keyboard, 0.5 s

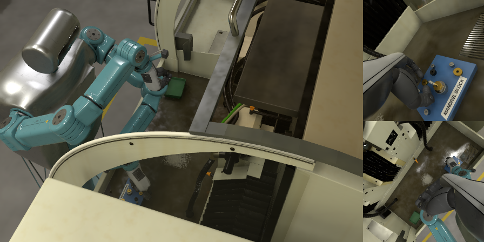R -47 1196 1109, 48 50 72, -6 84 -54, 0, tips 15 48 122, 23 49 125, 8 49 124. L -153 1653 909, 0 100 0, -73 0 68, 12, tips 18 -28 107, 18 -66 107, 7 -43 74. Base. Camera 1666, 0 79 61, 100 0 0

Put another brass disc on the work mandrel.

L> x9 thumb 0 -5 0 index 0 8 0
